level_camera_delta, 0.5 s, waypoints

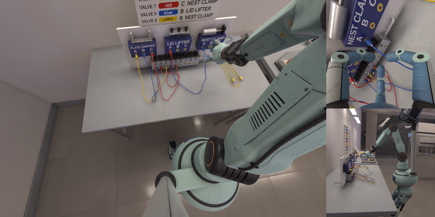R 276 466 524, -9 68 72, 7 73 -68, 24, tips 0 -21 133, 17 10 133, -17 10 133. Base. Head -9 68. Camera 661, 0 93 37, 100 0 0

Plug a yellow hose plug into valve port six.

R600552521487503504499t500501500i501500499m499500499 B500500500 E503499
